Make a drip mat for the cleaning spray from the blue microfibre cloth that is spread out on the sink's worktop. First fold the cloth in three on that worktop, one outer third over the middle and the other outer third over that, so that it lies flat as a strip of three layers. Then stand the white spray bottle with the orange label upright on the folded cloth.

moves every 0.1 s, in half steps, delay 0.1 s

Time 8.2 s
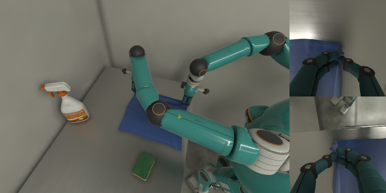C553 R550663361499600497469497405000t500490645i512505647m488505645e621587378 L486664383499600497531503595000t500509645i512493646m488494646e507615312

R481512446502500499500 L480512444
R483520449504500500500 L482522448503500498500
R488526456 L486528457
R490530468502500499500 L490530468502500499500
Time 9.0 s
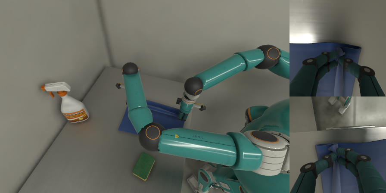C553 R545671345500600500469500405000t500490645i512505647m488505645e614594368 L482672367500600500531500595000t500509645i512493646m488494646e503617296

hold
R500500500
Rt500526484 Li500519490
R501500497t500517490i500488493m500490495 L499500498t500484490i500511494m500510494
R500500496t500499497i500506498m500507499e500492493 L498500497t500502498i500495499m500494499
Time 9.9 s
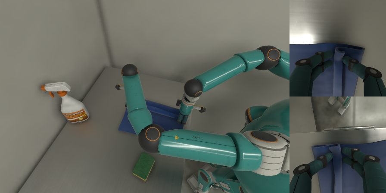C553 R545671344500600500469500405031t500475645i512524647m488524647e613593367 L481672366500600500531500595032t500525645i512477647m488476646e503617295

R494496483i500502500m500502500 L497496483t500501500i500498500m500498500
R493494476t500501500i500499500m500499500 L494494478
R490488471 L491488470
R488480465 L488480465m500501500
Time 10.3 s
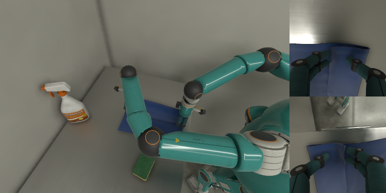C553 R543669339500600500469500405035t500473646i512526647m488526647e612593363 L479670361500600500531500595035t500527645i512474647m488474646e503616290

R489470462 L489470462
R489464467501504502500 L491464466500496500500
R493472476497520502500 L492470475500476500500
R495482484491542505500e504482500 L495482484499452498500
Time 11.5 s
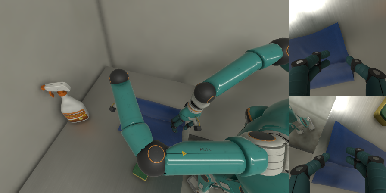C553 R538659323480597490402479498035t500474646i512526647m488525647e615578357 L474661345503600502411502546035t500526645i512475647m488475646e503607276

R496500474484584508500e508470474 L492502475498404497500
R496504474485584509500e506478471 L492504475499402498500
R495508473485584509500e500486465 L494508475501404497500
R495502473485584509500e498490466 L492502475501402497500
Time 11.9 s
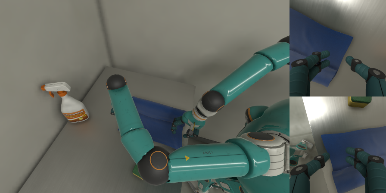C553 R537660317469595496421477557035t500474646i512526647m488525647e616573350 L473661339503600503403504476035t500526645i512475647m488475646e504604270

R495508473484584508500e497500467 L494508475500404496500
R493508474484584508500e492508463 L493508476498404497500
R494510475486576508500e491516473 L494510478498412497500
R495508480488566507500e491520485 L494508483499424498500
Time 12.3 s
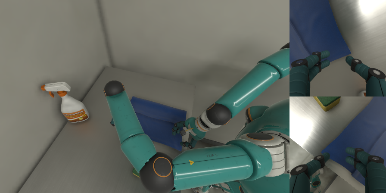C553 R536662312464593506469482593035t500474646i512526647m488525647e614574343 L471663334503600504441505420035t500526645i512475647m488475646e505601266

R496506486490550506500e492518491 L496504486500442500500
R498504492493534504500 L498504492500462500500
R501506495497518502500 L500508496499480498500
hold
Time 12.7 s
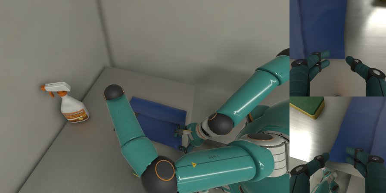C553 R536663310464592511496486599035t500474646i512526647m488525647e613577341 L471664332502600505469505405035t500526645i512475647m488475646e506600264

R500500500500502500500
R500500500
hold
hold
hold
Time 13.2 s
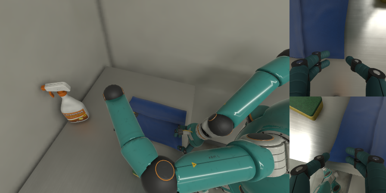C553 R535663310464592512497486599035t500474646i512526647m488525647e613577341 L470664332502600505469505405035t500526645i512475647m488475646e506600264

R500498500 L500498500
hold
L500498500
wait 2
R498522497 L500522496
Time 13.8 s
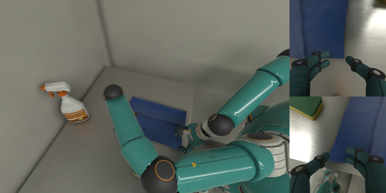C553 R535662310464592512497486599035t500474646i512526647m488525647e613577341 L471664332502600505469505405035t500526645i512475647m488475646e506600264

R499544494 L499544491
R500552496500498500500 L500550493
R499544498 L498544497
R500534500 L500534500
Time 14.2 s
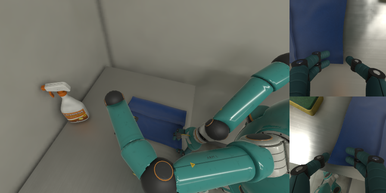C553 R535672309464592511496486599035t500474646i512526647m488525647e611582339 L470673331502600505469505405035t500526645i512475647m488475646e506602264

R500524500 L500524500
R501516502 L500512500
hold
Rt500498501
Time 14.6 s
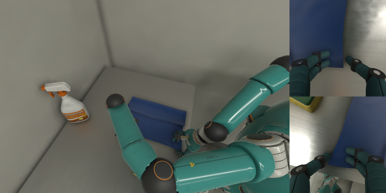C553 R535673308463592510496487599033t500475645i512526647m488525647e611583339 L470675331501600505469505405034t500526645i512475646m488475646e506603264

Lm500500501
Rt500502501i500496500m500496500 Lt500497500i500504500m500503500
R501512502t500503501i500495500m500495500 Lt500496500i500505500m500504500
Ri500495500m500495500 Lm500505500
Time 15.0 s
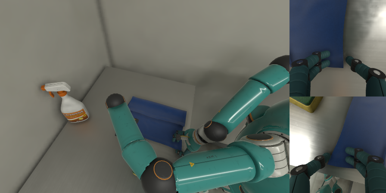C553 R535673308463592510496488599030t500476645i512523647m488524647e611583340 L470675331501600505469505405032t500526645i512477646m488476646e506603264

Rt500504501i500495500m500495500 Li500505500
Rt500504500i500495500m500494500 Lt500496500i500505500m500504500
Rt500505500i500495500 Lm500504500
Rt500505500i500495500m500494500 Lt500496500i500504500m500504500
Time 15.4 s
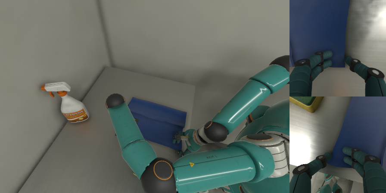C553 R535673308463592510496488599022t500479645i512517647m488519647e611583339 L471675331501600505469505405025t500523645i512481646m488481646e506603264

Rt500505500i500495500m500494500 Lt500496500i500504500m500504500
Rt500504500i500495500m500494500 Lt500496500i500504500m500504500
Rt500504500i500495500m500499499 Lt500496500i500504500
Rt500504500i500495500 Lt500496500i500504500m500504500
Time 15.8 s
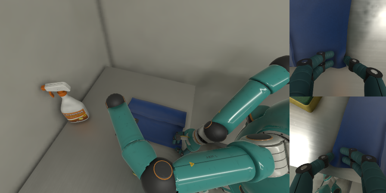C553 R535673309463592512496486599013t500484645i512512647m488517647e611584339 L471675331501600505469505405019t500521645i512485646m488485646e506603264

Rt500504500i500495500 Lt500496500i500504500
Rt500504500i500495500 Lt500496500i500504500m500503500
Rt500504501i500495500m500500501 Lt500496500i500504500m500503500
Rt500504501i500494500m500501501 Lt500496501i500504501m500503501
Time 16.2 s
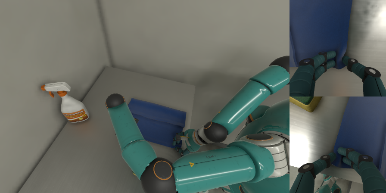C553 R535674309463592512496486599007t500489645i512507647m488518646e611584339 L471675331501600505469505405012t500517645i512489646m488488646e506603264

Rt500504501i500494500 Lt500496500i500504500m500503501
Rt500505500i500495500 Lt500495500i500504500m500503501
Rt500506499 Lt500494500i500505500m500505500
Rt500506499 Lt500494500i500505500m500505500
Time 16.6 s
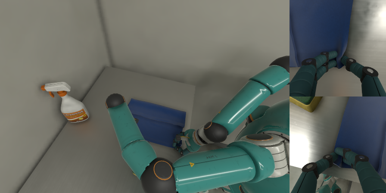C553 R535674309463592511496486599000t500493646i512502648m488519646e611584339 L471675331501600505469505405005t500514646i512492647m488491646e506603264

R501510502t500502499i500497499 Lt500494500i500505500m500505500
Rt500511495i500489495m500492498 Lt500493499i500501500m500505500
Rt500520488i500481490m500484494 Lt500497499m500506500
Rt500527482i500476485m500478491 Lt500496498i500502499m500502499
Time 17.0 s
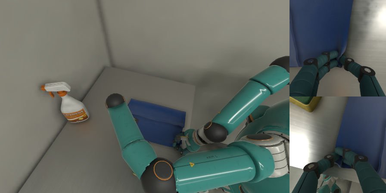C553 R535674309463592512496486599000t500497645i512501647m488516645e611584339 L471675331501600505469505405002t500512647i512492647m488494648e506603264

Ri500477486 Lt500486494i500510496m500509496
Rt500522485i500479487m500482493 Lt500476487i500518491m500516491
Lt500469482i500524488m500522488
L498512497i500523488
hold
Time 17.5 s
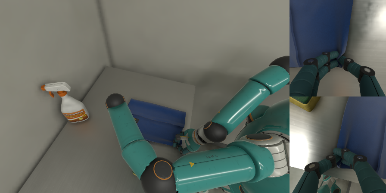C553 R535674309463592512496486599000t500499643i512499646m488515644e611584339 L471675331501600505469506405000t500510646i512494646m488495646e506603264

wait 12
R501504497 L498508497
R502492499 L499496498
R504478502 L499482503
R503470510 L503472510500498500500
R507472515e507476512 L505470516t500472483
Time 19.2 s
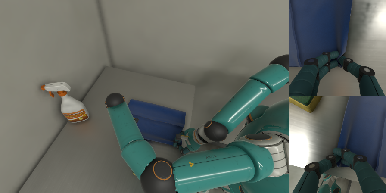C553 R535671310463592512496486599000t500499643i512499646m488514644e612581341 L471672332502600505469505405000t500509646i512494646m488495646e506602264

R506476517e507480512 L505476516500500500500
R505482516e508482514 L505484516
R503490510 L503490510
hold
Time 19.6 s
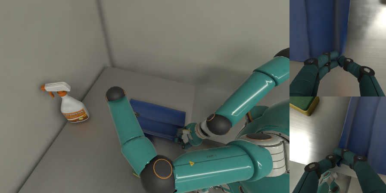C553 R536666313463592512496486599000t500499643i512499646m488514644e613577343 L472667335502600505469506405000t500509646i512494646m488495646e505602266

L500502500
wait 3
L500502500
hold
hold
R505488516499502498500 L503490512
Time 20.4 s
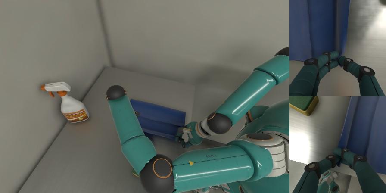C553 R537666313463592511496486599000t500499643i512499646m488514644e613577343 L472668335502600505469505405000t500509646i512495646m488495646e505602266

R510476532497504499500 L509478527
R514472547496514500500 L513474541498500501500
R518476557494522501500 L516476549496500500500
R521482562492526502500 L517482555
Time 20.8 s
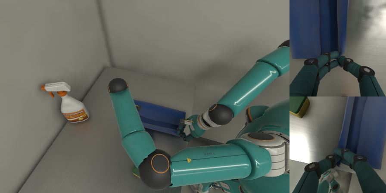C553 R540661322464593512506489599000t500499643i512498646m488514644e617572350 L474662343501600504469504405000t500509646i512495646m488495646e504605272

R520488565492526502500e523470535 L518488557497500502500
R520496565493526500500e519480531 L518498557497500502500
R520502565493526500500e517486532 L518504557
R521516562491526501500e513494534 L519520554496500500500
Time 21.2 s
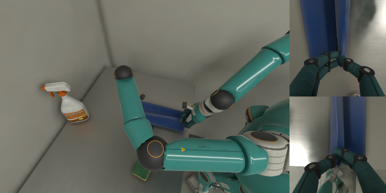C553 R544660336466593513525495597000t500499643i512498646m488514645e621567358 L479662355501600502469502405000t500509646i512495646m488495646e502610284

R519520559494526501500 L515520552
R516530546494522501500 L513530541498500501500
R512534535496514500500 L509534530
R507528524497508499500 L504528519
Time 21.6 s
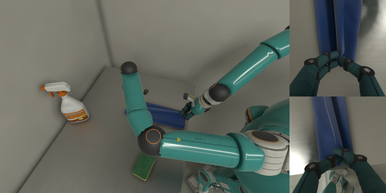C553 R547665347467593514540500592000t500499643i512498646m488514645e622567363 L481667364500600500469500405000t500509646i512495646m488495646e503614293

R506524513 L502522511
L499512503
R502506499
hold
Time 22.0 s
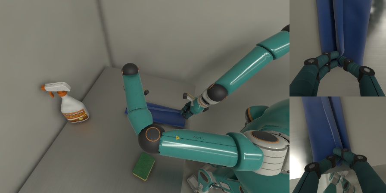C553 R548669348467593514541500591000t500499643i512498646m488514645e622569363 L482670366500600500469501405000t500509646i512495646m488495646e503615294

hold
L498500501
hold
hold
R502500499t500514490i500489492m500487495 L500500500t500479488i500515492m500515492
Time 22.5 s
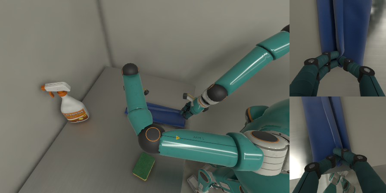C553 R548669348467593514541500591000t500499643i512498646m488514645e622569363 L482670366500600500469501405000t500509646i512495646m488495646e503615294

R501500502t500495498i500508498m500499499 L499500503t500497496i500498498m500498498
R502498503t500478502i500521501m500509501 L500500504t500513499i500483500m500483500
R502500503t500476503i500526502m500512502 L500500504t500517500i500480500m500480500
R501498506t500477504i500523502 L501500506t500519501i500480501m500480501
R502498511t500489501i500512501m500506501 L503498510t500509501i500490501m500490501
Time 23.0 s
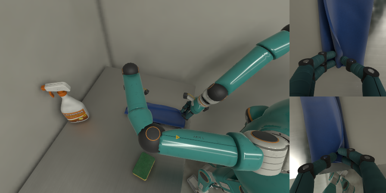C553 R549669349467593514541500591022t500480645i512517646m488522646e622568364 L482670367500600500469500405024t500521645i512480646m488480646e503616295

R505496516t500496500 L507496515t500502500i500497500m500497500
R507494519 L508494521i500501500m500501500
R508488528 L509488527
R509482534 L512482535
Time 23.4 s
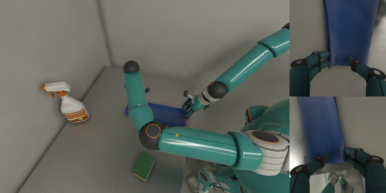C553 R550668353467593514541500591034t500474645i512525647m488525646e625567368 L483669370500600500469500405035t500527645i512474646m488474646e504616299

R511472538 L513472537
R512462535e529476520 L512462535
R511454526e530472515 L508452525
R505450516e525476511 L505450516
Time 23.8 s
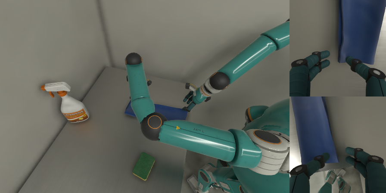C553 R552661361467593514541500591034t500474645i512525647m488525646e630563372 L486662378500600500469501405034t500526645i512475646m488475646e506613307

R502466508e517490513 L504468507
hold
L500502500
R497492499
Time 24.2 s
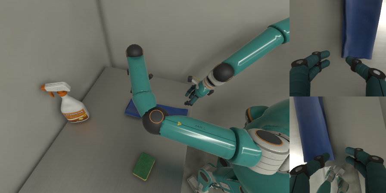C553 R553656362467594514541500591034t500474645i512525647m488525646e633561374 L486657379500600500469500405034t500526645i512475646m488475646e506612308

hold
hold
R517490494 L508492498489516502500t500507500i500493500m500493500
R536478486 L513480490480532502500t500516500i500484500m500484500
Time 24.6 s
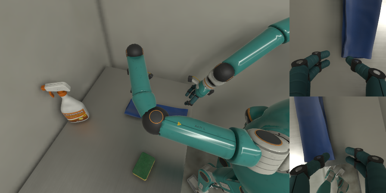C553 R553655362467593514541500591034t500474645i512525647m488525646e634560374 L486656379500600500468500405035t500526645i512475646m488475646e506611309

R557470478 L509466480472548503500t500523500i500477500m500477500e514458531
R570472472 L496464470464558503500t500526500i500474500m500474500e518442529
R568480473 L481466465463562504500t500518500e517440527
R559492478500500500500 L469480465461562505500e516450523
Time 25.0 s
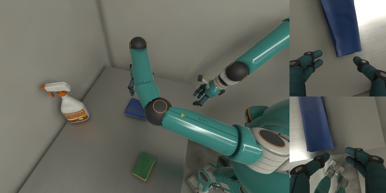C553 R565648357467593515541500591034t500474645i512525647m488525646e642550371 L486649374493597478436479426084t500551646i512450647m488451647e509601315

R542494484 L462482467463562504500e515454517
R528496488 L460484468463562504500e514458512
R515498493 L456490470463562504500e512464509
R506500499 L455494471463564504500e505476497
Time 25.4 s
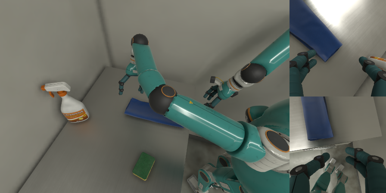C553 R574647354466593515541500591034t500474645i512525647m488525646e647545368 L478646366475588459412462471096t500557646i512444647m488444647e513592318

L453500472461564505500e498490489
L451500473461562505500
L452500475463562504500
L451504476463562504500
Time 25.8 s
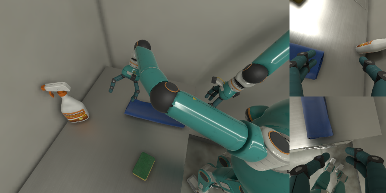C553 R574647354467593515541500591034t500474645i512525647m488525646e646546369 L467645360452574453412459525096t500557646i512444647m488444647e511590314

L449506477464562506500
L449510477463562504500
L448512480463562504500
L449514482463564504500
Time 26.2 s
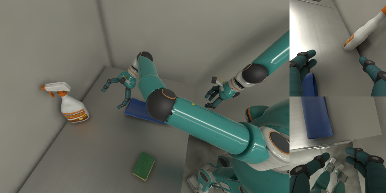C553 R574648354467593515541500591034t500474645i512525647m488525646e646546369 L455646356429560463437470572096t500557646i512444647m488444647e508590305

L447516483463564504500
L447516483463560504500
L450518486470550504500
L454516490479538503500
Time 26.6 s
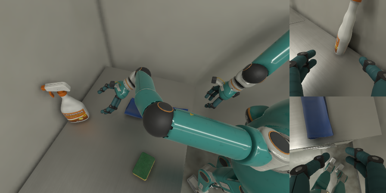C553 R574648354467593515541500591034t500474645i512525647m488525646e646546369 L444649353415550483477493597097t500557646i512444647m488444647e506590293

L461514493489520502500
L468512494496506500500
L483508499
hold
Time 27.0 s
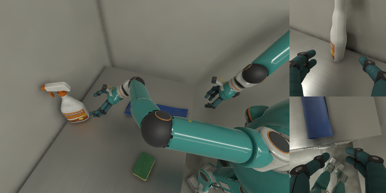C553 R574648354467593515541500591034t500474645i512525647m488525646e646546369 L436652351413548491490500599097t500557646i512444647m488444647e506592291

L500500500
hold
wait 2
L485504498
L467510496
